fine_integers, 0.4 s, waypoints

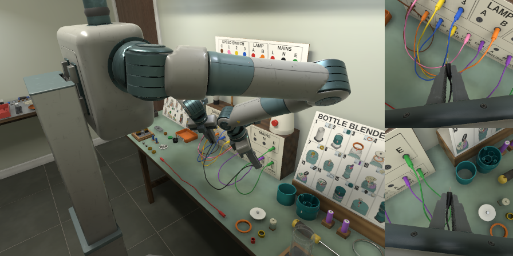R 502 -193 985, 44 -17 -88, -60 -78 -15, 12. L 493 74 986, 47 11 -88, 55 -81 19, 12. Camera -159 -741 1592, 49 74 -45, 81 -58 -7
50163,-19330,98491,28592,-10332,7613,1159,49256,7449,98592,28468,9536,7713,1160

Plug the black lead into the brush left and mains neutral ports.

57056,-18037,100364,31109,-5936,8294,0,55826,-1132,98134,28001,4351,7590,0
